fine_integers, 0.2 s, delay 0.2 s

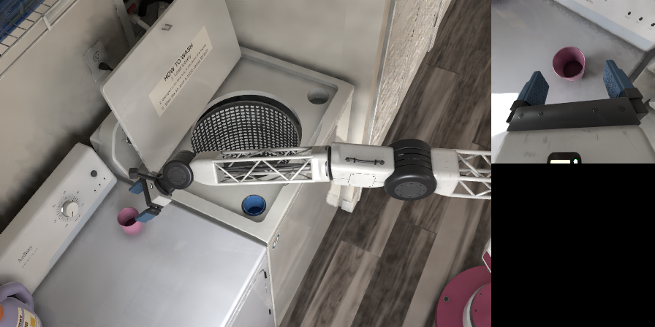R 483 1260 98, 0 82 -58, 100 0 0, 94. Camera -420 1085 1497, 55 -10 -83, -29 -95 -8
48302,125998,9783,-16419,-16472,-8512,9375

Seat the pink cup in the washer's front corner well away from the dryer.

47593,128242,7705,-16416,-16478,-8516,9375
